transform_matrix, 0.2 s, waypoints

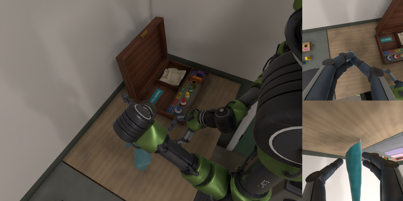R 329 35 173, 53 52 -67, -70 71 0, 45, tips 0 -32 145, 12 30 146, -12 32 147. L 442 150 357, 47 -13 -87, -28 -96 -1, 0, tips 0 5 147, 12 -5 147, -12 -5 149. Base. Camera 173 450 983, 32 -52 -79, -87 -49 -3
right matrix: -0.474 -0.704 0.529 0.329 -0.470 0.710 0.525 0.035 -0.745 0.000 -0.667 0.173; gripper: 0.045; thumb: 0.000 -0.032 0.145; index: 0.012 0.030 0.146; middle: -0.012 0.032 0.147
left matrix: 0.836 -0.278 0.472 0.442 -0.248 -0.960 -0.127 0.150 0.489 -0.011 -0.872 0.357; gripper: 0.000; thumb: 0.000 0.005 0.147; index: 0.012 -0.005 0.147; middle: -0.012 -0.005 0.149
base: 0.000 0.000 0.000

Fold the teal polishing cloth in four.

right matrix: -0.474 -0.704 0.528 0.329 -0.470 0.710 0.524 0.035 -0.744 0.000 -0.668 0.173; thumb: 0.000 -0.031 0.145; index: 0.012 0.031 0.146; middle: -0.012 0.031 0.147
left matrix: 0.741 -0.387 0.549 0.441 -0.371 -0.917 -0.147 0.149 0.560 -0.094 -0.823 0.355; thumb: 0.000 -0.002 0.144; index: 0.012 -0.001 0.145; middle: -0.012 0.003 0.145
base: 0.000 -0.001 0.000
